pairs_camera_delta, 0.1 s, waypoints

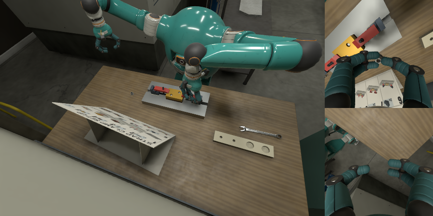R -295 -335 836, 10 53 84, -94 33 -10, 36, tips 0 -27 129, 12 26 131, -12 25 131. L 126 -44 658, 9 54 84, 52 69 -50, 2, tips 0 13 129, 12 -7 131, -12 -7 130. Base. Camera 660, -9 -53 -84

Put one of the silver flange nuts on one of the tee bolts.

R: position x=+0 y=+1 z=+0 rotation rx=+0.0 ry=-0.1 rz=-0.1 grip=-1 thumb thumb_x=+0 thumb_y=-2 thumb_z=+0 index index_x=+0 index_y=+0 index_z=+0 middle middle_x=+0 middle_y=+1 middle_z=+0 | L: position x=-8 y=-16 z=+10 rotation rx=+0.8 ry=+1.4 rz=+2.3 grip=-2 thumb thumb_x=+0 thumb_y=-3 thumb_z=-1 index index_x=+0 index_y=+3 index_z=-1 middle middle_x=+0 middle_y=+2 middle_z=-1 | base forward=+0 left=+0 turn_left=+0.0
